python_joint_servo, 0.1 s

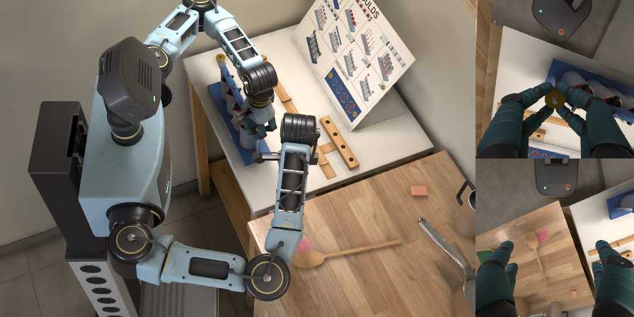R joints 85 17 -65 100 89 -114 -8, 411 -17 268, 0 0 -100, 0 100 0, 112, tips 19 -66 131, 19 66 131, -19 66 131, -19 -66 131. L joints 62 69 -65 136 -98 96 -165, 344 223 139, 0 0 -100, -65 76 0, 4, tips 19 9 131, 19 -11 131, -19 -9 130, -19 10 131. Torso joints 772. Base. Camera 277 -747 1550, 1 53 -85, 100 -1 0
right.servo_j([1.481, 0.292, -1.142, 1.743, 1.550, -1.983, -0.144])
right.gripper.move(0.112)
right.move_thumb(0.019, -0.066, 0.131)
right.move_index(0.019, 0.066, 0.131)
right.move_middle(-0.019, 0.066, 0.131)
right.move_ring(-0.019, -0.066, 0.131)
left.servo_j([1.085, 1.204, -1.140, 2.369, -1.710, 1.671, -2.880])
left.gripper.move(0.004)
left.move_thumb(0.019, 0.009, 0.131)
left.move_index(0.019, -0.011, 0.131)
left.move_middle(-0.019, -0.009, 0.130)
left.move_ring(-0.019, 0.010, 0.131)
torso.move(0.772)
base.move(0.000, 0.000, 0.000)

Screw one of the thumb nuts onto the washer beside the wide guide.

left.servo_j([1.082, 1.202, -1.135, 2.367, -1.709, 1.673, -2.750])
left.gripper.move(0.007)
left.move_thumb(0.019, 0.013, 0.131)
left.move_index(0.019, -0.013, 0.131)
left.move_middle(-0.019, -0.013, 0.131)
left.move_ring(-0.019, 0.013, 0.131)
